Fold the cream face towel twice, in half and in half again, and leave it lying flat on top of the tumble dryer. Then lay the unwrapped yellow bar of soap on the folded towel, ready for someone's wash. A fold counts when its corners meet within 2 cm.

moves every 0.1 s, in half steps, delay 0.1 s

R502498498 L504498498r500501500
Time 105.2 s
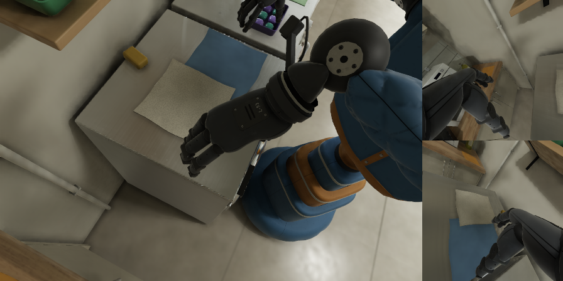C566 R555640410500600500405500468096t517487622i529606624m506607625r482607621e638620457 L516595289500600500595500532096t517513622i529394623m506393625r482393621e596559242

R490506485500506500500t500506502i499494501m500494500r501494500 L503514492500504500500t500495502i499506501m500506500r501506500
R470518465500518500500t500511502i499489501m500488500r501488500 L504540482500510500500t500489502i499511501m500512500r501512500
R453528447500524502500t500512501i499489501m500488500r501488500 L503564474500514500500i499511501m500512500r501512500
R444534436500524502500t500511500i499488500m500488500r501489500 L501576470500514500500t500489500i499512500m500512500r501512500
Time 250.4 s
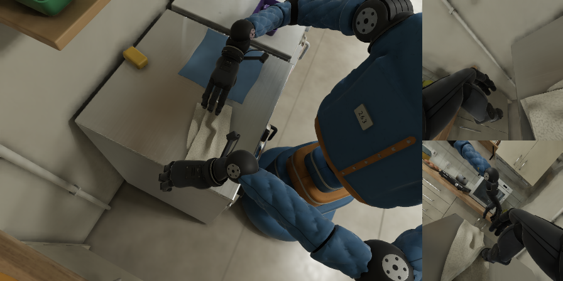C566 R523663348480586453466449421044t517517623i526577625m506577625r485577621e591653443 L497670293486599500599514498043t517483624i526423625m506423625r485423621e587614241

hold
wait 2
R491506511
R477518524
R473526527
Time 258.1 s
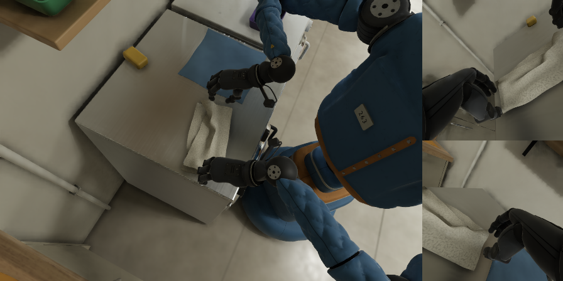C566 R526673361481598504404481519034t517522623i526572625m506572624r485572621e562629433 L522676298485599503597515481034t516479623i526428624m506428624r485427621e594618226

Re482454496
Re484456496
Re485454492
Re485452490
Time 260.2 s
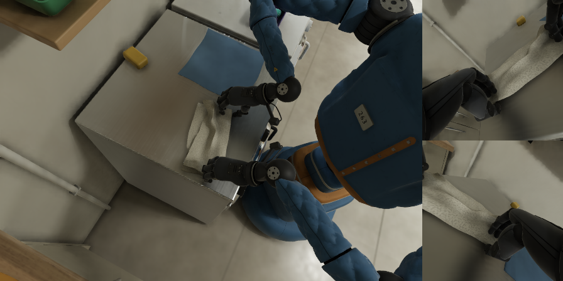C566 R535686355485599504405484526019t517532622i525567624m506569624r486568621e552620420 L525686302485599504596516476020t517468622i525432623m506431623r486433621e595624227

R496498502t503519492i499487496m500492498r500496500 L498498500t502483492i499513496m500508498r500504500
R496498502m500494499 L496498500t502486494i499512497
R496498502t502514494i499486496m500494499r500497500 L496496502t502486494i499513497m500505499r500503500
R496496502t503514494i499485495m500494499r500496500 L496494502t502484493i499514496m500506499r500503500
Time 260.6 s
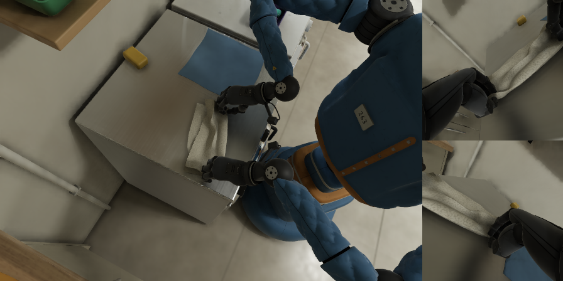C566 R534685356485599504405484526000t517546618i525561623m506561622r486563621e552619421 L524686302485599504596515476001t518456618i525439623m506438622r486437621e594624228

R498496502t504515494i499484495r500496500 L496494500t502483492i499514495m500507499r500504500
R498494500t504516493i499484495m500494499r500496500 L496494500t502482492i499515495r500504500
R498494500t504517492i499484494m500494498r500497500 L498492500t502481492i499516495m500507498
R498494500t504518491i499483493m500493497r500497500 L498492500t502481491i499516494r500502500
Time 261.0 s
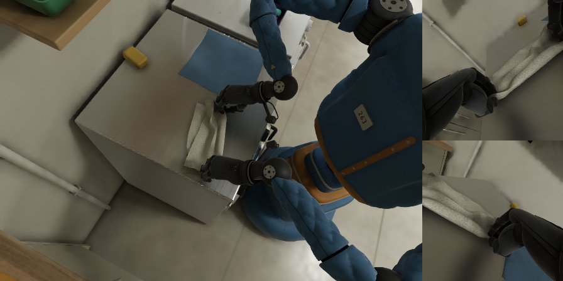C566 R533685356485599504405484526000t516546619i525560624m506559623r486559621e552619421 L523685303485599504596515476001t518456619i525439623m506439623r486440621e594624229

R498494500i499482493m500494498r500497500 L498494500t503480490i499517493m500508497r500502500
Rt504514493 Li499518493m500509497r500502500
Rm500495499r500498500 Lt503480490
Rt504514493m500494498r500498500 L502496500r500501500
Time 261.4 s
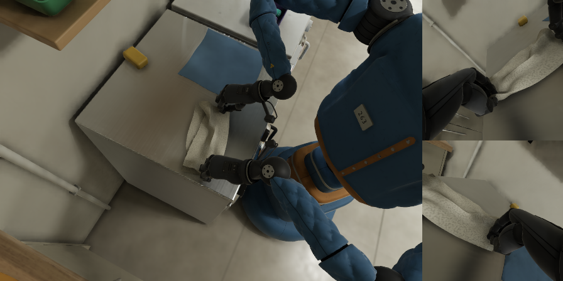C566 R532684356485599504405485526000t516551617i524554622m506556622r487555621e552618422 L522684303485599503596515476000t518456620i525439624m506440624r487443621e593623229

Rt501490506i500501502m500499502r500495500 Lt503479490r500501500
R502498500i500500502m500499502r500497500
Ri500498501m500498502r500496500 Li499518493
Rt500496503i499494500m500495500r500496500 Lt503479489m500509496r500501500
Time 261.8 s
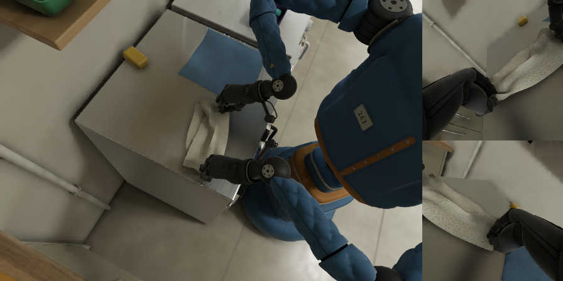C566 R532684356485599504405485526000t516548620i524556625m506555624r487551621e552618422 L522684303485599503596515476000t518456620i525439624m506440624r487444621e593623229

Ri499493500m500495500 Li498519493
Rt500503501i499493499m500494500
Rt501505499m500498499 Lt503478489
Rt502512496i499491497m500496498 Lm500510496
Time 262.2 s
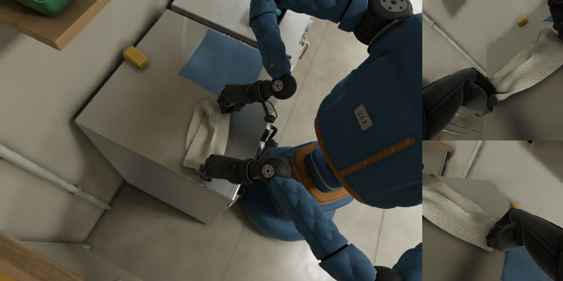C566 R532684357485599504405485526000t516542624i524552625m506550626r487547621e552618422 L522684303485599503596515476000t518456620i525439625m506440624r487445621e593623229

R502490498t502509496i499493498m500499498r500502500 Li498519492
R502484498t501504498i500496498r500503500 Lr500501500
R502478500t501495500i500504499m500506500r499509500 L500486500
R504476500i500503500m500501500r500504500 L498474502
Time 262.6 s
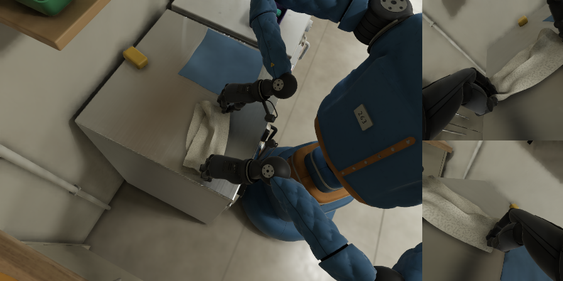C566 R532683356485599504405484526000t516542624i524551625m506551625r487549621e552618422 L522684303485599503596515476000t518456620i525439625m506441624r487445621e593623229

R506478499502502502500t501495500i500503499m500506500r499507500 L496462504
R508484497502502504500t500491500i501511500m500509500r499508500 L496456504t503477489
R511488495501502506500t500487500i501514500m500512500r499510499 L494452503
R511488495501504506500t500484500i502516500m500513500r499512500 L495452506i498520492
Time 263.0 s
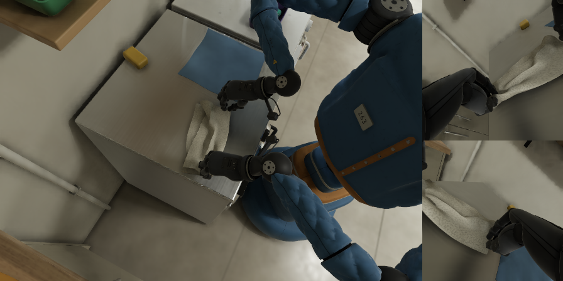C566 R533679356483598505405482527008t517534624i525559625m506559624r486559621e552617421 L520676304485599503596515476000t518456620i525439625m506441624r487446621e592617230

R511490495501504506500i501512500m500512500r499510500 L493452505m500510496
R509492495501504506500r499510501 L494452503
R508492497501504506500 L496456502r500501500
R508492497501504506500 L498466502t503477488
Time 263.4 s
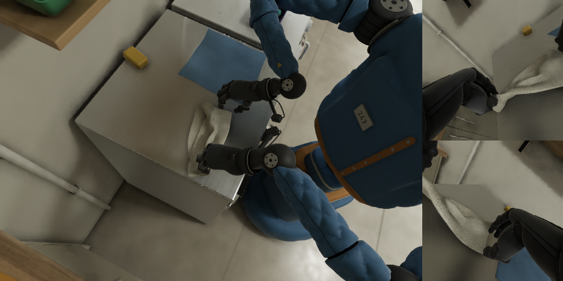C566 R534677356479598506407478530036t517521624i526573625m506573625r485572621e550618418 L519666305485599504596515476000t517456621i525439625m506441624r487446621e591612231

Rr500501500 L500478502m500511496
hold
R502498500502500500500
Lt504476488i498521492
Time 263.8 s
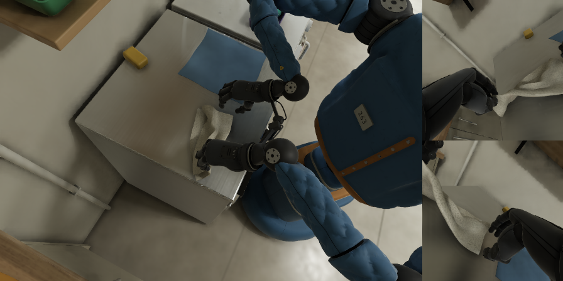C566 R535677355477597507408476531037t517520624i526574625m506573625r485574621e550618417 L518663305485599503596515476000t517456621i525439625m506441625r487447621e591610231

hold
R506502483498498498500 Lm500511495
R508510463499496494500e487504468 Lt504475487i498521491r500501500
R507518452499494492500e484506460
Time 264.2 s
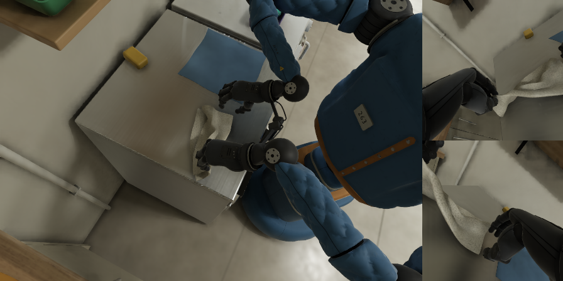C566 R535677354478597507408476530037t517520624i526574625m506573625r485574621e549618416 L518663305485599503596515476000t517456621i525440625m506441625r487447621e591610231

R507524454497494492500
R505528470497494494500
R503528486497494494500t500502500i500498500m500498500r500498500
R502520496498494496500t500504500m500499500 L502496500
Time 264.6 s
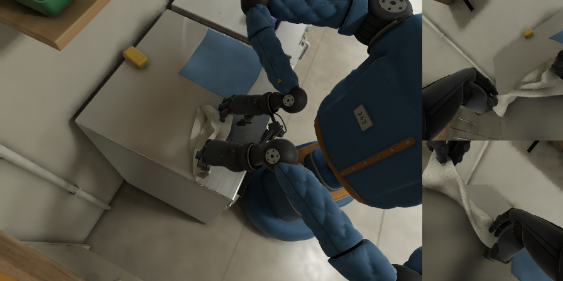C566 R536683345483598505405482526037t517520624i526574625m506573625r485574621e547621409 L518663305485599503596515476000t517456621i525440625m506441625r487448621e591610231

R498506500500498500500t500501500i500499500m500499500
R498500502502500504500t500502500i500499500r500495500
R496500502501500506500t501512498i499493499m500496499r501494500
R496502502501500506500t502521494i499488497m500494498
